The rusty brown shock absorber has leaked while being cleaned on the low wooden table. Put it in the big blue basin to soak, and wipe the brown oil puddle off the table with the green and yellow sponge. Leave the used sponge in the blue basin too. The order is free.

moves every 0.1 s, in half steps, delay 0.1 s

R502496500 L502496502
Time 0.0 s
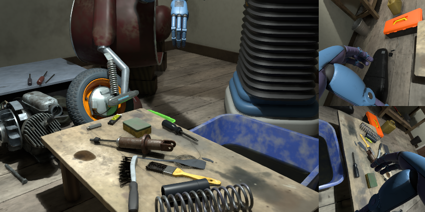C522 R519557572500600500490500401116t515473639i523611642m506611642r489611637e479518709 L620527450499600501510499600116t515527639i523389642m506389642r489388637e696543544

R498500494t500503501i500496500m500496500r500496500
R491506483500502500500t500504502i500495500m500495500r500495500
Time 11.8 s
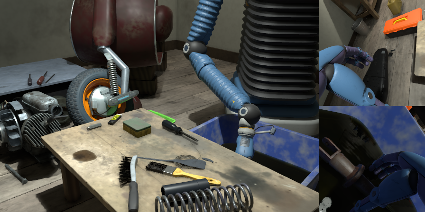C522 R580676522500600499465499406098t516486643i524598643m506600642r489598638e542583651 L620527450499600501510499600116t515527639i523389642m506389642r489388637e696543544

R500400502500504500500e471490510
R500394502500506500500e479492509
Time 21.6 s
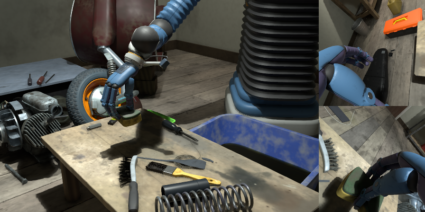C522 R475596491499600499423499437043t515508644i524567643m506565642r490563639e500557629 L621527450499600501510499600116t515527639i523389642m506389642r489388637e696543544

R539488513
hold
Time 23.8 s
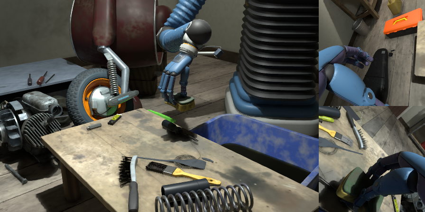C522 R520596518499600499423499437043t515508644i524567643m506565642r490563639e511569651 L620527450499600501510499600116t515527639i523389642m506389642r489388637e696543544

R592508561e535522539
R592516561e537524539
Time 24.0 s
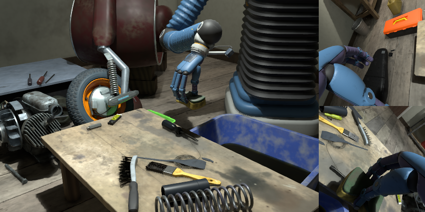C522 R527597523499600499423499437043t515508644i524567643m506565642r490563639e513570653 L620527450499600501510499600116t515527639i523389642m506389642r489388637e696543544

R590524559e539522539
R588536554e543522539
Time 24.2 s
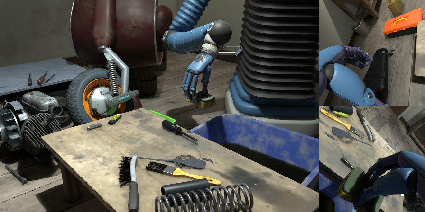C522 R537599529499600499423499437043t515508644i524567643m506565642r490563639e517572658 L620527450499600501510499600116t515527639i523389642m506389642r489388637e696543544

R587544550e545520537
R581556548e545518537
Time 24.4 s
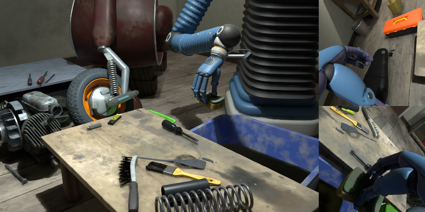C522 R546604535499600499423499437043t515508644i524567643m506565642r490563639e521574662 L621526450499600501510499600116t515527639i523389642m506389642r489388637e696543544

R573566543e543518537
R563574541e539514537
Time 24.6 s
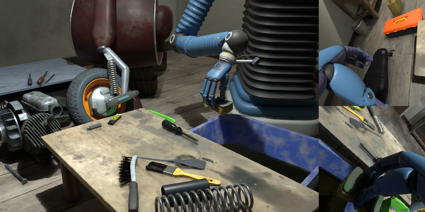C522 R554610540499600500423499437043t515508644i524567643m506565642r490563639e526576667 L620527450499600501510499600116t515527639i523389642m506389642r489388637e696543544

R553582538e537512537
R544586529e534508529
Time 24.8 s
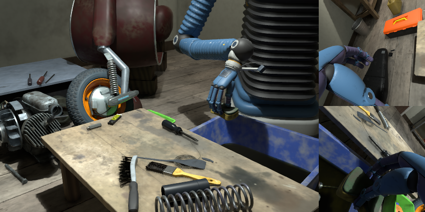C522 R561619544499600500423499436043t515508644i524567643m506565642r490563639e530578671 L620527450499600501510499600116t515527639i523389642m506389642r489388637e696543544

R534594523e530508522
R527596518e527508516
